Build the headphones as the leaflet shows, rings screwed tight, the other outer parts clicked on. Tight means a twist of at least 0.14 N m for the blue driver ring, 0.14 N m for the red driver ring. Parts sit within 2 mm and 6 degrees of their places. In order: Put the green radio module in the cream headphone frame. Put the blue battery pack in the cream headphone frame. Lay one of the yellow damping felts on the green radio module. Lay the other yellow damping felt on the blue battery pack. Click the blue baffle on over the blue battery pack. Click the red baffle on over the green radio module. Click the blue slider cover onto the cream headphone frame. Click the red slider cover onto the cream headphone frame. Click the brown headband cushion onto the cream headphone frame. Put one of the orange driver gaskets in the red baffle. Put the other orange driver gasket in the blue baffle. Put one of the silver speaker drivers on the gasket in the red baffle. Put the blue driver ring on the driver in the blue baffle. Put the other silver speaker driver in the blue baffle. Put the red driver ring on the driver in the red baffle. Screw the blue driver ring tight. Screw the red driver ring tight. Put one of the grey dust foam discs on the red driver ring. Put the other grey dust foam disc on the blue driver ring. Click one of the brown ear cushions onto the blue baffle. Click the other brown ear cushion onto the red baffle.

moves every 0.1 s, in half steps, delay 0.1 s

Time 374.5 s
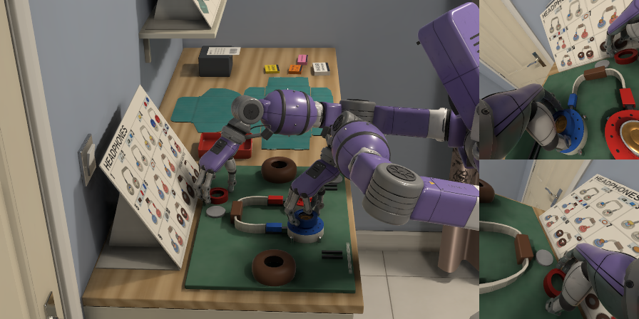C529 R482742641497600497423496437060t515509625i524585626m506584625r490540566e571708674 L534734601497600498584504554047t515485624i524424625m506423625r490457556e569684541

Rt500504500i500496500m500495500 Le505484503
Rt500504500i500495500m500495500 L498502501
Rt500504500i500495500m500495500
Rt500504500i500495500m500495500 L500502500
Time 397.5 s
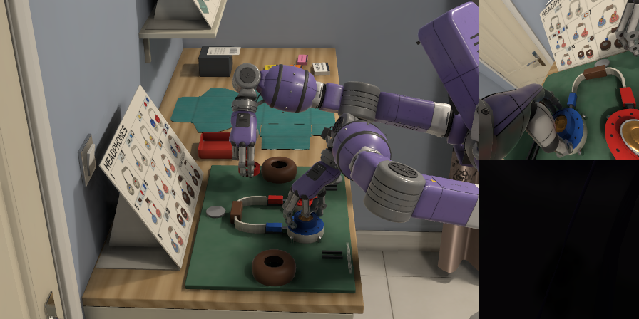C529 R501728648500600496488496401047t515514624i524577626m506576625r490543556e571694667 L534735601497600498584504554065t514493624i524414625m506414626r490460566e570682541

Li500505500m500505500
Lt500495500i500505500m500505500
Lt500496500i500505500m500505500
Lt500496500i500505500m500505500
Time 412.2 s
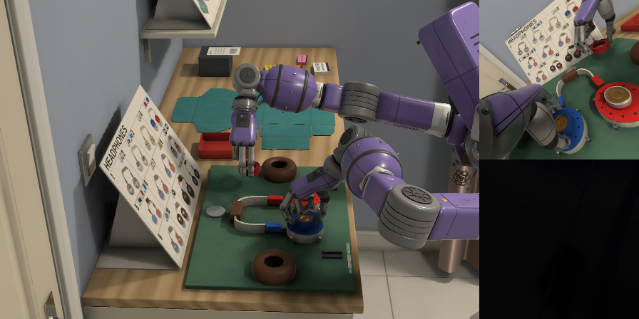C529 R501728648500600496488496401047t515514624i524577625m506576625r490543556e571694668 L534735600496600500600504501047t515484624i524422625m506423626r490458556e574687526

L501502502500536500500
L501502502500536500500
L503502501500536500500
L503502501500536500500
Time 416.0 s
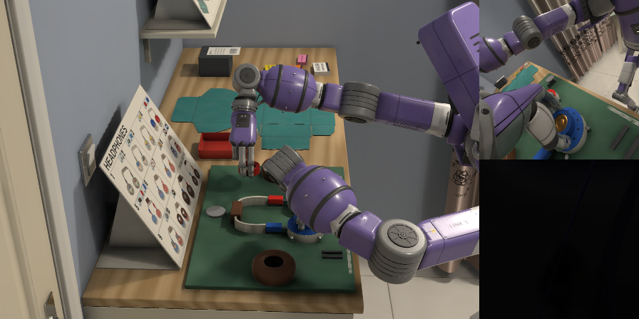C529 R501728648500600496488496401047t515514624i524577625m506576625r490543556e571694668 L534735600501600503464503407048t515485624i523421626m506422626r490457556e570706526

Lt500502500i500498500m500498500
Lt500502500i500497500m500497500
Lt501508500i500493500m500492500r500502504
Lt501506500i500495500m500494500r500501505
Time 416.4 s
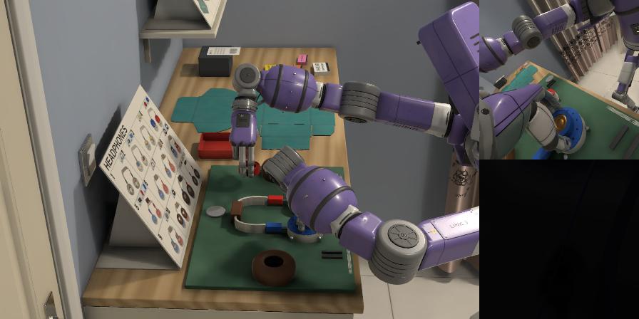C529 R501728648500600496488496401047t515514624i524577625m506576625r490543556e571694668 L534735600501600503464503407054t514488625i523418625m506419626r490457556e570706526

Lr500501505
Lr500501506
hold
Rt502515498i499493499m499493498 Lr500501504
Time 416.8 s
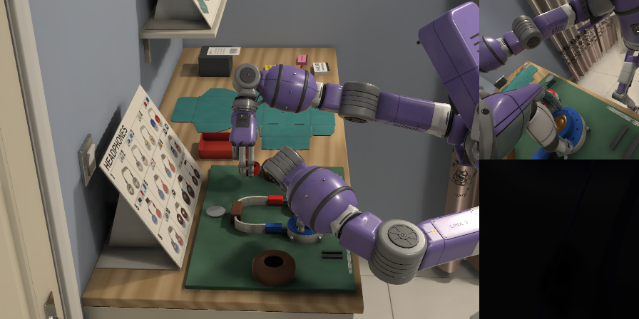C529 R501728648500600496488496401047t515514624i524577625m506576625r490543556e571694668 L534735600501600503464503407064t515493625i523414625m506414626r490459563e570706526

L500498500500492500500
L502498499502476499500
L502498499502466499500r500500501
L502500499500462500500
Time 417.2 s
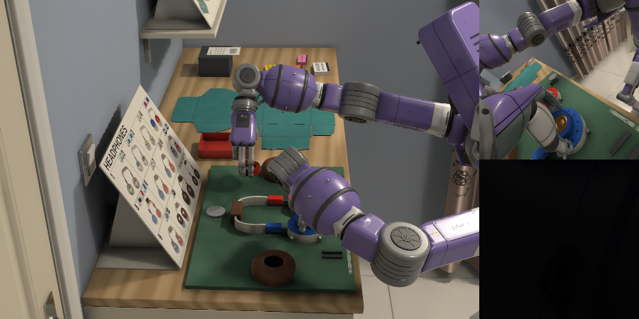C529 R501728648500600496488496401046t516514624i524577625m505576624r490543556e571694668 L534735600501600504475504403064t515493624i523414625m506414626r490460565e571706524

L500500500500462500500
L500500500500462500500
L500500500500462500500e518486471
L500500500500462500500
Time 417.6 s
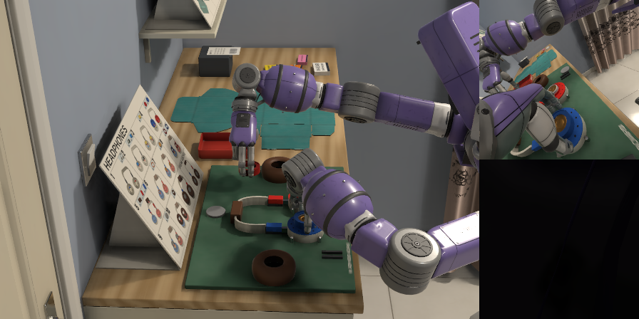C529 R501728648500600496488496401046t516514624i524577625m505576624r490543556e571694668 L534735600500600504502504400064t515493624i523414625m506414626r490460566e575706519

L500500500500462500500
Rt500516498m501494499 L500500500500462500500
L500500500501460502500
L502500499501460502500
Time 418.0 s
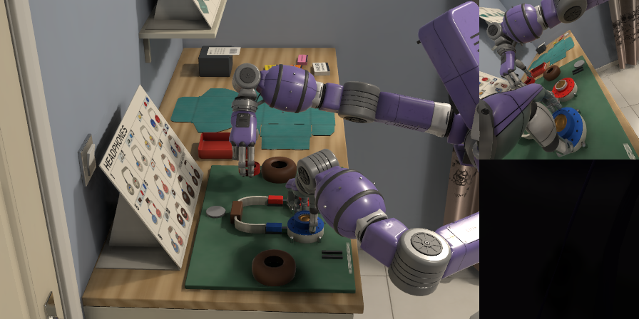C529 R501728648500600496488496401047t516514624i524577625m506576625r490543556e571694668 L534735600499600503529503404064t515493624i523414625m506414626r490460566e578703514

L502498499500462500500
L500500500500462500500
L498500501500462500500e505484496
L499498503500462500500
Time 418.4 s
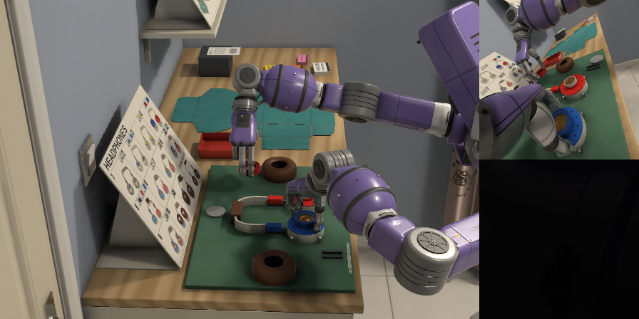C529 R501728648500600496488496401047t516515624i524577625m506576625r490543556e571694668 L534735600498600503554504416064t515493624i523414625m506414626r490460566e580701512

L501500502500462500500
L501500502500462500500
L500500500500462500500e496484508
L500500500500462500500
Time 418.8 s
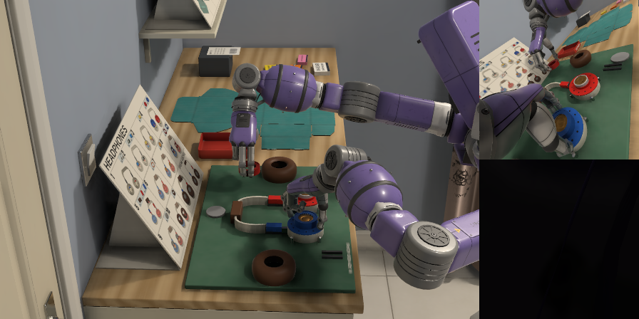C529 R501728648500600496488496401047t516515624i524577625m506576625r490543556e571694668 L534735600497600502575504434064t515493624i523414625m506414626r490460566e580698513

L503498501500460500500
L502500499500462500500
L500500500500462500500
L500500500500462500500e489484523
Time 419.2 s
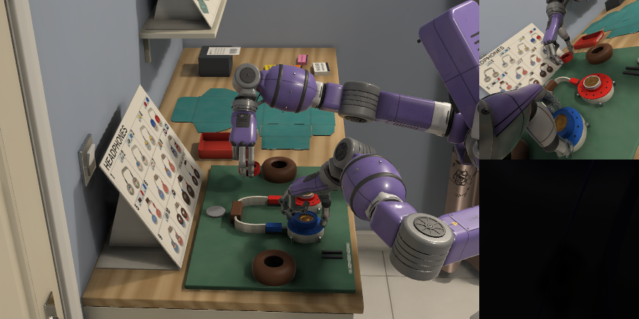C529 R501728648500600496488496401047t516515624i524577625m506576625r490543556e571694668 L534735600497600502590504457064t515493624i523414625m506414626r490460566e578695515

Rt499515498 L501500502500462500500
L501500502500462500500
L500500500500462500500
L498500501498462501500
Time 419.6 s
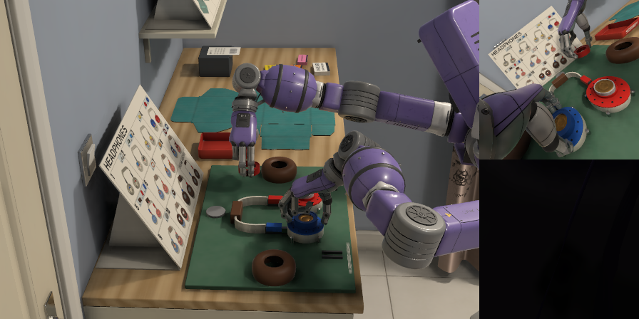C529 R501728648500600496488496401047t514515624i524577625m506576625r490543556e572694668 L534735600496600501599504484064t515493624i523414625m506414626r490460566e576693520

L500500500498462501500e487484536
L501500502500462500500
Rt502515498m500493498 L500500500500460500500
L500498500500460500500
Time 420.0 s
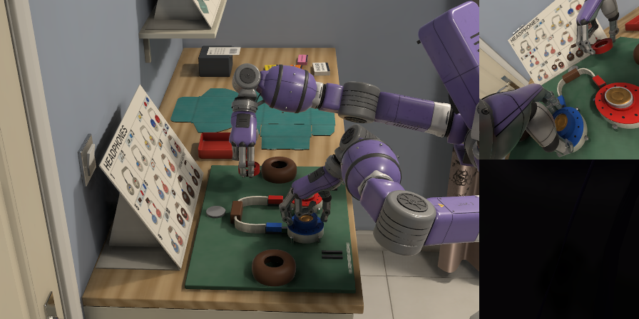C529 R501728648500600496488496401047t514515624i524577625m506576625r490543556e571695668 L534735600496600500599504511064t515493624i523414625m506414626r490460566e573690527

L501500502498462501500
L501500502500464500500e492482539
L501500502499464498500e496470537
L500498500499462498500e499464540
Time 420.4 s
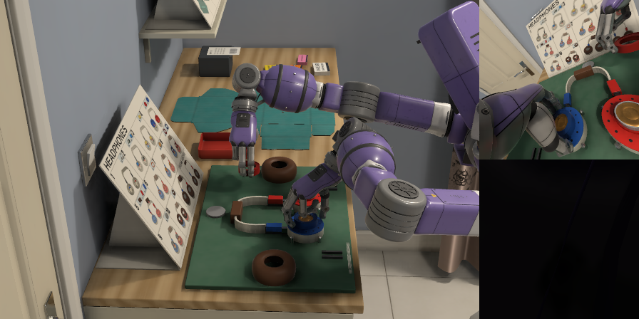C529 R501728648500600496488496401047t515515624i524577625m506576625r490543556e571695668 L534735600496600499592504538064t515493624i523414625m506414626r490460566e570688534

L498498501498470501500
L498500501498484501500e499486517
L500500500500496500500
hold
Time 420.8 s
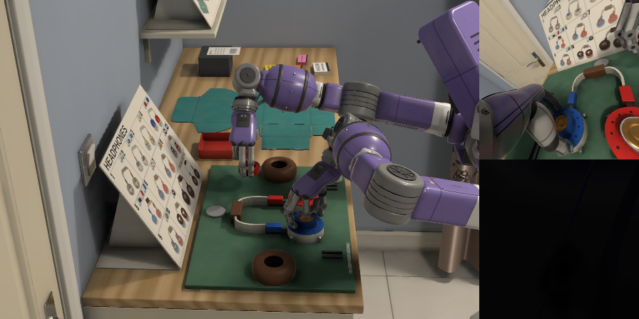C529 R501728648500600496488496401047t515515624i524577625m506576625r490543556e571695668 L534735600497600498584504554064t515493624i523414625m506414626r490460566e569683541

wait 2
Lt500495500i500505500m500505500
hold
Li500505500m500505500
Lt500496500i500505500m500505500
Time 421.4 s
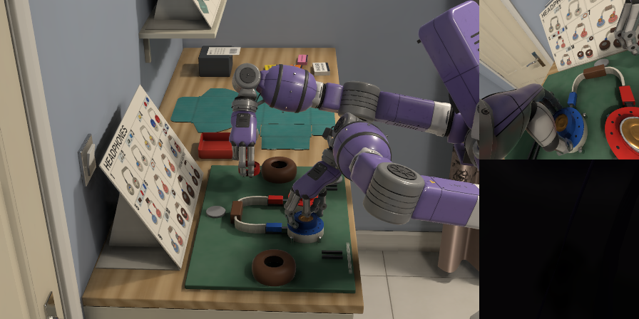C529 R501728648500600496488496401047t515515624i524577625m506576625r490543556e571694668 L534735600497600498584504553058t515490625i523417625m506417626r490460566e570683541

Lt500496500i500505500m500506500
Lt500496500i500505500m500506500
Lt500496500i500499500m501500500
Lt500497500i500501500m500502499
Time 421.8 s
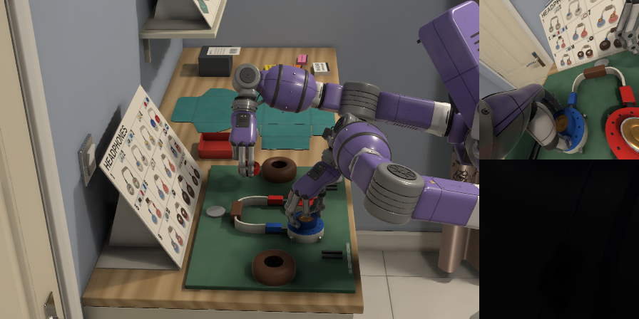C529 R501728648500600496488496401047t515515624i524577625m506576625r490543556e571694668 L534735600497600498584504553050t515486625i524420626m506421626r490460566e570683540

L501502502t500491499i500505499m500505498r500500498
L500504500t501486498i499509499m500509498r500500497
L500504500t501485498i499509499m500510498
Lt501485498i499510499m500511498r500500497
L500504500m500510498r500500497
hold
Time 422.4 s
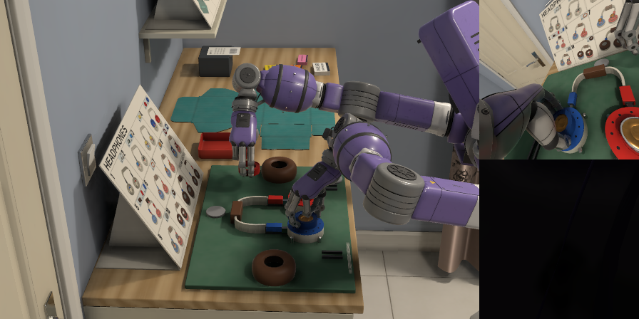C529 R501728648500600496488496401047t515515624i524577625m506576625r490543556e571694668 L534735600497600498584504553047t515484624i524422625m506422625r490459562e569683540

Lt501484498i499509499r500500497
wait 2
L501502502r500499497
L503502501500508500500
L503502501500520500500
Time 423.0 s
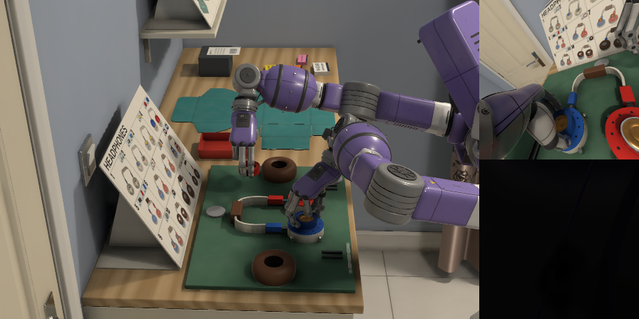C529 R501728648500600496488496401047t515515624i524577625m506576625r490543556e571694668 L534735600497600498584504553047t515485625i524422625m506422625r490459558e569683540

L502502499500530500500r500499499
L501504502500536500500
L501502502500536500500
L503502501499536498500
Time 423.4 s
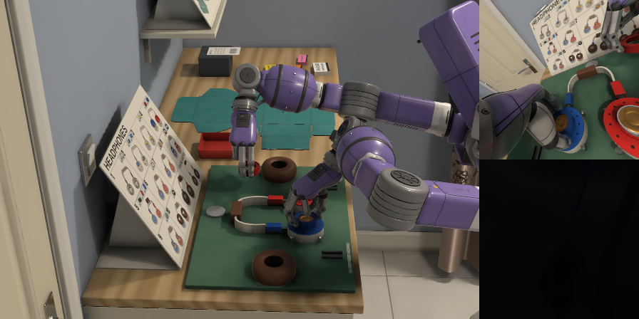C529 R501728648500600496488496401047t515515624i524577625m506576625r490543556e571694668 L534735600496600499593504537047t515484625i524422625m506422625r490458556e571684536

L503504501500534500500
L503502501500534500500
L503502501502536499500
L503504501502536499500
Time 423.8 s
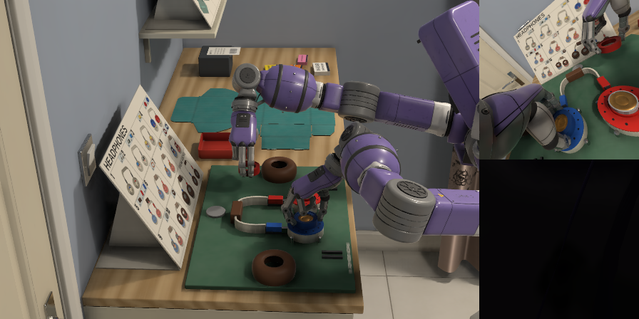C529 R501728648500600496488496401047t515515624i524577625m506576625r490543556e571694668 L534735600496600499599504513047t515484625i524422625m506422626r490458556e573686529

L503504501500536500500
L503502501500536500500
L503502501499536498500
L503502501499534498500t503485498r500499500
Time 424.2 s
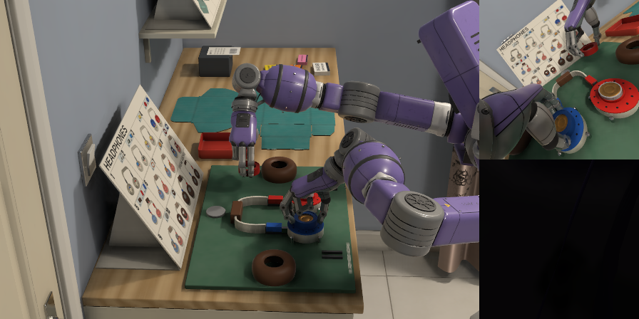C529 R501728648500600496488496401047t515515624i524577625m506576625r490543556e571694668 L534735600496600500599504488047t515484625i524422625m506422626r490458556e575689522

L503504501500534500500
L503504501502536499500
L504502501502536499500
L504502501500536500500
